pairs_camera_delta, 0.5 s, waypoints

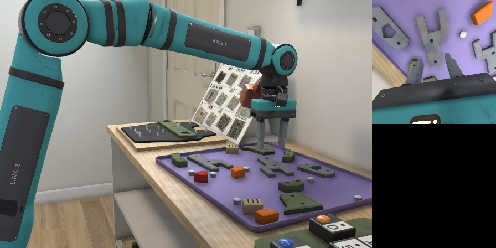R 231 53 1040, -1 98 22, -97 4 -23, 50. Base. Camera 333, 0 -98 -21

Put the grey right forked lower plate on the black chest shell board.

position x=+5 y=+49 z=+7 rotation rx=-0.5 ry=+0.1 rz=-0.4 | base forward=+0 left=+0 turn_left=+0.0
